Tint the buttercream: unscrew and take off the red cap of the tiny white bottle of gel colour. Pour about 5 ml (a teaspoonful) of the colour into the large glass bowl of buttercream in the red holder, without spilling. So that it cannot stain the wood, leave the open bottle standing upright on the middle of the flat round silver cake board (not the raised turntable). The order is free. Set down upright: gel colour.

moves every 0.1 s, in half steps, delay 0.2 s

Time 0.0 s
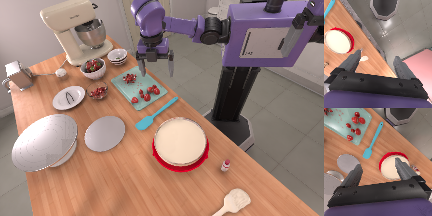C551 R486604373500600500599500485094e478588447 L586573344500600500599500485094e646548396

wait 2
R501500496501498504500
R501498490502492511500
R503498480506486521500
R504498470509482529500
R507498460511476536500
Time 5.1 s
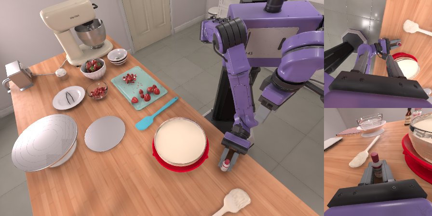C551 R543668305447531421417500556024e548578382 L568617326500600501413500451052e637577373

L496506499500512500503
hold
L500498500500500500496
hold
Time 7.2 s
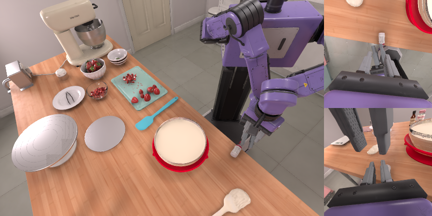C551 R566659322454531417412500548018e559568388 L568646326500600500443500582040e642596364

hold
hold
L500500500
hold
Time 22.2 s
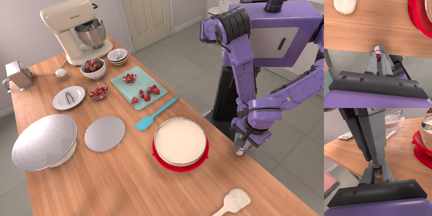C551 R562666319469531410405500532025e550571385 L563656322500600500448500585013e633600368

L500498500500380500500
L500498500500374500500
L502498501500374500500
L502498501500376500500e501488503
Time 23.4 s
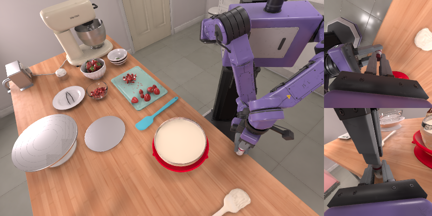C551 R562666319470531410405500532025e550571385 L563656322500600500456500410013e632592370

L501498503501376498500
L501498503501374498500
L501498503500376500500
L501498503500376500500e499490504
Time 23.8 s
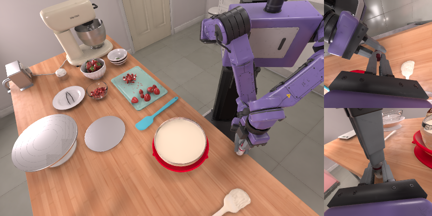C551 R562666319470531410405500532025e550571385 L563656322500600500533500406013e630590372

L501498503501376498500e499500502
L501498503501374498500e501506498
R498500499 L499498502501374498500
L499498502500376500500e500500500
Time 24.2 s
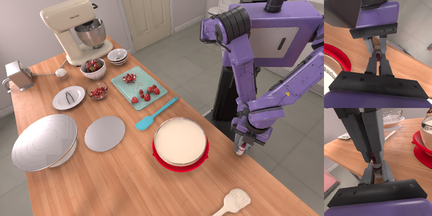C551 R562666319470531410405499532025e550571385 L563656322500600499586500449013e630588372

L499498502500376500500
L501498503500376500500e504504495
L502498501502376501500
L500496500502376501500e501504498
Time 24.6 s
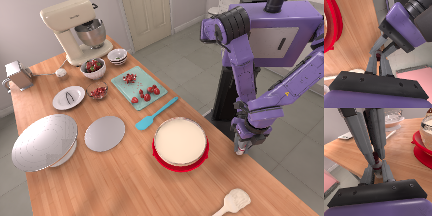C551 R562665319470531410405499532025e550571385 L563656322500600499593500535013e629589373

L500494500500374500500
L500496500500382500500e499502497
L500496500500418500500
hold
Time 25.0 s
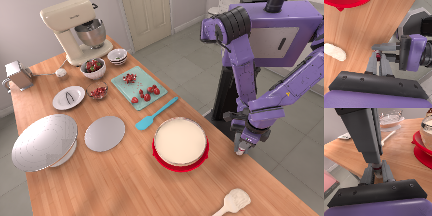C551 R562666319469531410405499532025e550571385 L563655322500600500540500592013e629588373

hold
L500500500
hold
hold
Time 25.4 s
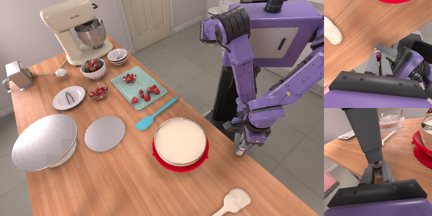C551 R562666319469531410405499532025e550571385 L563655322500600500515500599013e629589373

L500492500
L500484500
L503472499
R497498501 L505468498
R486492504 L510472495
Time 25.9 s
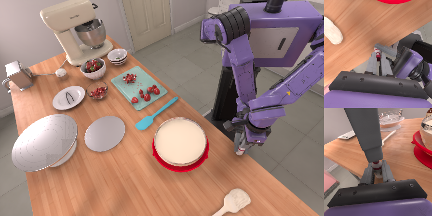C551 R562666319469531410405499532025e550571385 L563653322500600500515500599013e629588373

R466484507 L513480492
R439466511 L514486490
R418448516500504500500e448446539 L515488488
R411424518498508499500e442432558 L517488489
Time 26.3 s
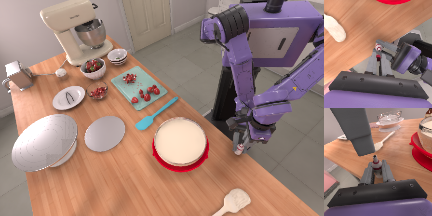C551 R558664320470531410405499532025e546568387 L565648321500600500515500599013e631586373

R416408518498512499500e443426574 L516488491
R425396516500514500500e443426586 L516492491
R427396515501514503500e450432591 L511500491498502499500
R429414516507510511500 L501526496497506501500
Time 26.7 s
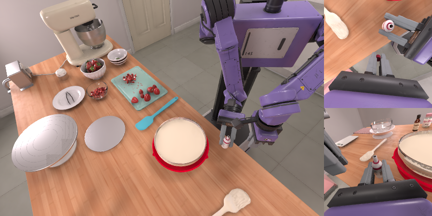C551 R542650323466531411407500536025e535555400 L567646319500600500515500599013e632585372

R430436514512506521500 L487556502494512504500
R432464515520500534500 L474586508494518506500e499528489
R432482513524496542500 L468598508492520506500
R432494513529494546500 L472590507494516506500
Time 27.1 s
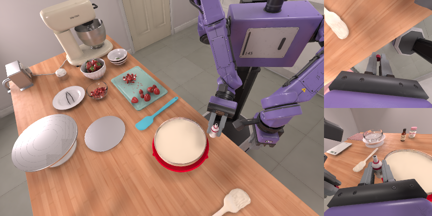C551 R529635326458532415409490541025e530546414 L567652319499600498520502598013e633587371

R434496513529494546500e533484514 L482574504494510504500
R433494515531494546500 L490554503
R433494515530494548500 L497544503
R433494515530494548500 L500530500
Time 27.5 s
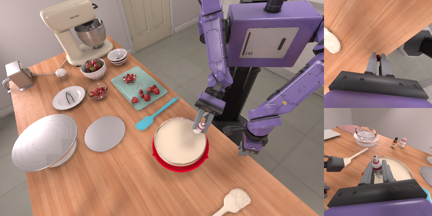C551 R516634328452534419415458533025e535543417 L562668320495600495529506596013e631593370

R434496513529494546500 L500522500
R436494514529494544500e539500490
R439494513526494543500e538502488 L500504500500500500514
R451494513522496535500e532504486 L500500500500500500507
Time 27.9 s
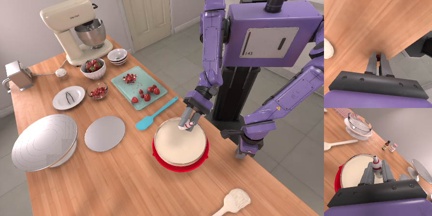C551 R504633331445533423431430519025e541543416 L562674320495600495529507595013e630596370

R467496510515496524500e520506490 L502500501500500500516
R482498504508498513500
hold
hold
